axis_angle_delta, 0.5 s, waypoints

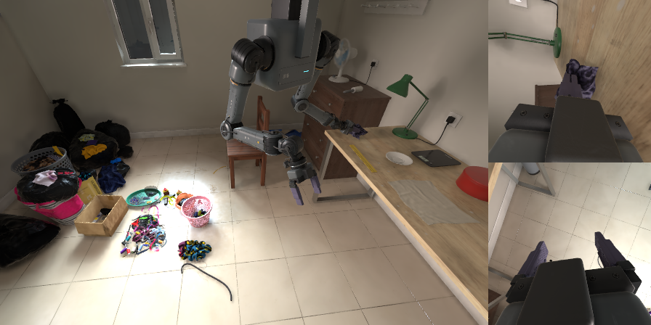R 445 -249 1013, 57 0 -82, 0 -100 0, 94. L 140 702 868, 46 82 -33, -17 -28 -94, 1. Base. Camera 762 -790 1607, -65 47 -60, 59 81 0

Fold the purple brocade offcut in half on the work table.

right position: 0.0 0.0 0.0
left position: -0.4 -2.4 -1.7; rotation: -0.90 0.43 0.03 3.7; gripper: 0.0
base: 0.0 0.0 0.0
